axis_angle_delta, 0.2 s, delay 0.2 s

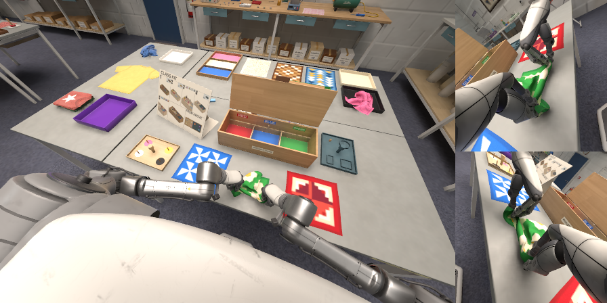R 392 -64 32, 0 1 -100, 71 70 0, 0, tips 17 41 136, 24 55 136, 7 54 137, -12 51 131. L 399 93 32, 0 0 -100, -64 77 0, 0, tips 17 -43 135, 27 -55 136, 7 -58 138, -11 -49 130. Base. Head 20 54. Camera 122 25 744, 54 20 -82, 34 -94 0

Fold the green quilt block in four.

right position: -0.1 -0.1 -0.1; rotation: -0.74 0.24 0.63 0.4; thumb: 0.3 2.3 -0.9; index: -0.3 -1.2 -0.5; middle: -0.1 -0.8 -0.4; ring: 0.0 0.0 0.0
left position: 0.0 0.2 -0.1; rotation: 0.90 -0.18 0.40 0.4; gripper: 1.2; thumb: -0.2 1.2 -0.1; index: 0.0 -1.5 0.1; middle: 0.0 -1.2 -0.2; ring: 0.0 -1.9 0.2
base: 0.0 0.0 0.0
